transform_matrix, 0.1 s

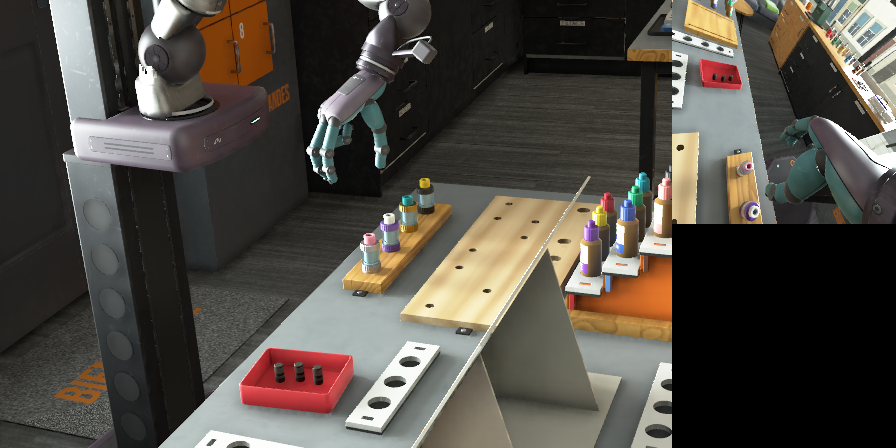R 491 -151 180, 4 -1 -100, -58 -82 -2, 68, tips 14 5 124, 23 88 125, 6 88 125, -10 40 66, -22 39 59. Base. Camera 1266 -1505 733, -48 79 -38, 87 49 -8
matrix: 0.817 -0.576 0.036 0.491 -0.576 -0.817 -0.005 -0.151 0.032 -0.016 -0.999 0.180; gripper: 0.068; thumb: 0.014 0.005 0.124; index: 0.023 0.088 0.125; middle: 0.006 0.088 0.125; ring: -0.010 0.040 0.066; little: -0.022 0.039 0.059
base: 0.000 0.000 0.000

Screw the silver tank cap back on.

matrix: 0.915 -0.402 0.035 0.488 -0.402 -0.916 0.001 -0.149 0.031 -0.015 -0.999 0.193; little: -0.021 0.039 0.059
base: 0.000 0.000 -0.001
